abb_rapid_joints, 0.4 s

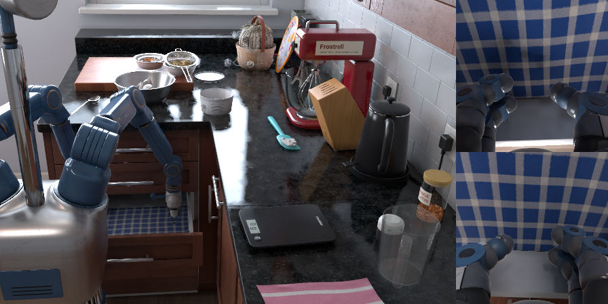R joints 6 80 -48 93 -100 -28 88, 388 -398 541, 0 0 -100, 100 0 0, 40, tips 0 -32 116, 16 31 117, -15 31 117. L joints -28 86 -11 93 -39 12 65, 387 -43 541, 0 0 -100, -100 0 0, 40, tips 0 32 115, 15 -30 117, -15 -30 117. Torso joints 82. Camera -1348 -396 1664, 89 -11 -44, -11 -99 3
T_ROB_R: MoveAbsJ [6.5,79.7,-47.7,93.0,-100.5,-27.9,88.2], vmax, fine, tool0;
T_ROB_R: g_MoveTo 40.4;
T_ROB_R: Set_thumb [0.0,-32.4,115.7];
T_ROB_R: Set_index [15.6,30.6,117.2];
T_ROB_R: Set_middle [-15.2,30.6,117.2];
T_ROB_L: MoveAbsJ [-27.8,86.4,-10.6,93.5,-39.0,12.1,65.3], vmax, fine, tool0;
T_ROB_L: g_MoveTo 40.0;
T_ROB_L: Set_thumb [0.0,32.4,115.5];
T_ROB_L: Set_index [15.2,-30.2,117.2];
T_ROB_L: Set_middle [-15.2,-30.2,117.1];
Set_torso [82.2];

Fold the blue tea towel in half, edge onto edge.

T_ROB_R: MoveAbsJ [6.7,80.0,-47.6,92.5,-100.3,-27.8,88.3], vmax, fine, tool0;
T_ROB_R: g_MoveTo 40.9;
T_ROB_R: Set_thumb [0.0,-32.6,115.5];
T_ROB_R: Set_index [15.7,30.6,117.2];
T_ROB_R: Set_middle [-15.3,30.7,117.2];
T_ROB_L: MoveAbsJ [-27.6,86.7,-10.5,92.9,-39.0,12.2,65.2], vmax, fine, tool0;
T_ROB_L: g_MoveTo 40.3;
T_ROB_L: Set_thumb [0.0,32.5,115.4];
T_ROB_L: Set_index [15.2,-30.5,117.0];
T_ROB_L: Set_middle [-15.2,-30.2,117.2];
